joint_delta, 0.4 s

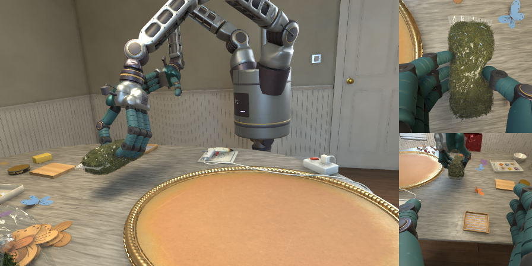R joints 14 39 0 134 125 48 -104, 674 -36 288, 63 66 -41, 73 -68 5, 202, tips 0 -119 232, 37 116 235, 0 116 235, -37 116 235. L joints 4 61 -7 70 136 -31 -26, 951 349 135, 35 19 -92, 61 -79 7, 68, tips 0 54 232, 37 -41 235, 0 -42 235, -37 -42 235. Torso joints 169. Camera 1059 1201 376, -43 -87 -24, -89 46 -6

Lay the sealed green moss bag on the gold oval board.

R500502500500502501498500 L542431494583493534484496t500498500i500502500m500501500r500501500 T502
